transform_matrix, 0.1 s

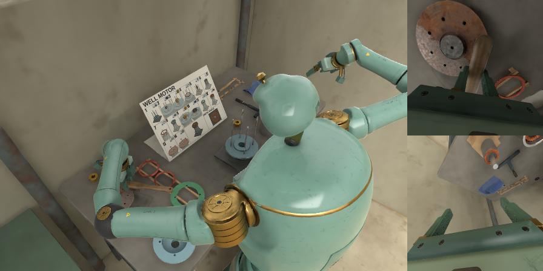R 341 -610 299, 55 -27 -79, 44 90 0, 110. L 561 313 47, 1 0 -100, 64 -77 1, 29. Base. Camera -131 476 952, 55 -45 -70, -65 -76 -1
right matrix: -0.708 0.439 0.553 0.341 0.346 0.898 -0.271 -0.610 -0.616 0.000 -0.788 0.299; gripper: 0.110
left matrix: 0.766 0.642 0.006 0.561 0.642 -0.766 -0.005 0.313 0.001 0.007 -1.000 0.047; gripper: 0.029
base: 0.000 0.000 0.000

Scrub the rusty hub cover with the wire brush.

right matrix: -0.708 0.439 0.553 0.342 0.346 0.898 -0.271 -0.610 -0.616 -0.001 -0.788 0.299
left matrix: 0.764 0.645 0.002 0.580 0.645 -0.764 -0.005 0.330 -0.001 0.005 -1.000 0.042; gripper: 0.001
